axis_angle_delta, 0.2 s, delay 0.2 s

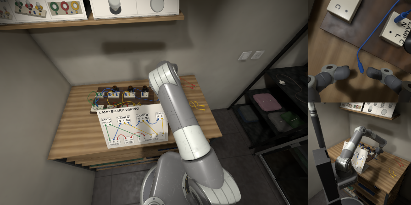R 626 311 58, -15 23 -96, 77 64 3, 31, tips 0 -31 157, 30 125 157, 0 23 160, -30 125 157. Base. Head 16 55. Camera 10 177 875, 55 16 -82, 27 -96 0

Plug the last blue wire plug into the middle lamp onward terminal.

position: 0.0 0.0 0.1; rotation: 0.83 0.50 -0.24 0.4; gripper: 2.0; thumb: 0.0 0.7 0.1; middle: 0.0 -0.3 0.0; ring: 0.0 0.0 0.0
base: 0.0 0.0 0.0
head: -0.1 0.0
